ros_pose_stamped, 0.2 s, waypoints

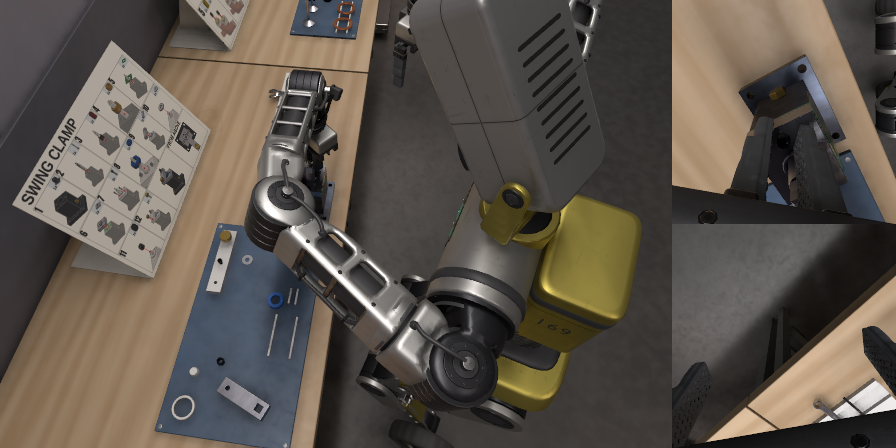R 309 -360 234, 0 0 -100, 25 97 0, 110. L 436 -126 112, 0 0 -100, -92 39 0, 17. Base. Camera 108 393 898, 24 -44 -87, -90 -44 -2
right_pose: {position: {x: 0.3086, y: -0.3602, z: 0.2341}, orientation: {x: -0.127, y: -0.992, z: -0.001, w: 0.001}}
right_gripper: {position: 0.1100}
left_pose: {position: {x: 0.4357, y: -0.1263, z: 0.1116}, orientation: {x: 0.552, y: -0.834, z: 0.001, w: 0.000}}
left_gripper: {position: 0.0175}
base: {forward: 0.0000, left: 0.0000, turn_left: 0.000}

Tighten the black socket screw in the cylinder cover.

right_pose: {position: {x: 0.3086, y: -0.3604, z: 0.2340}, orientation: {x: -0.127, y: -0.992, z: -0.001, w: 0.001}}
left_pose: {position: {x: 0.4385, y: -0.1268, z: 0.1116}, orientation: {x: 0.735, y: -0.679, z: 0.001, w: 0.000}}
left_gripper: {position: 0.0235}
base: {forward: -0.0001, left: 0.0000, turn_left: 0.000}
